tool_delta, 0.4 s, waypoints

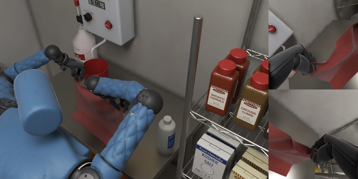R -110 958 912, 5 99 -14, 80 4 60, 0, tips 18 45 121, 25 58 124, 6 60 125, -13 55 122. L -333 956 1134, -6 100 -4, -80 -7 -60, 0, tips 17 -40 123, 24 -54 125, 6 -53 125, -13 -48 121. Camera 2116, -3 68 73, 100 4 0

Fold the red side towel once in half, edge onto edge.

R511545535498500500500t502521489i499483493m500490496r500499499 L494453535503500498500t504470485i498518492m500510494r500500500
